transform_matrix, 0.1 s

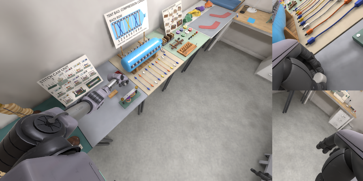R 455 -425 329, 0 0 -100, 100 0 0, 96, tips 15 -12 123, 26 105 124, 5 106 125, -16 106 122, -40 102 103. L 519 516 15, -1 -1 -100, -100 3 1, 15, tips 15 -30 124, 22 -60 125, 5 -61 125, -12 -40 58, -27 -38 54. Base. Head 45 62. Camera 205 45 916, 33 33 -88, 71 -71 0
right matrix: 0.000 1.000 0.000 0.455 1.000 0.000 0.000 -0.425 0.000 0.000 -1.000 0.329; gripper: 0.096; thumb: 0.015 -0.012 0.123; index: 0.026 0.105 0.124; middle: 0.005 0.106 0.125; ring: -0.016 0.106 0.122; little: -0.040 0.102 0.103
left matrix: -0.030 -1.000 -0.007 0.519 -1.000 0.030 -0.006 0.516 0.006 0.007 -1.000 0.015; gripper: 0.015; thumb: 0.015 -0.030 0.124; index: 0.022 -0.060 0.125; middle: 0.005 -0.061 0.125; ring: -0.012 -0.040 0.058; little: -0.027 -0.038 0.054
base: 0.000 0.000 0.000
head: 0.786 1.083

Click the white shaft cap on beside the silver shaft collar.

left matrix: -0.030 -1.000 -0.007 0.519 -1.000 0.030 -0.006 0.516 0.006 0.007 -1.000 0.017; gripper: 0.001; thumb: 0.017 -0.049 0.117; index: 0.021 -0.051 0.122; middle: 0.005 -0.051 0.121; ring: -0.011 -0.041 0.057; little: -0.027 -0.039 0.053
head: 0.788 1.080
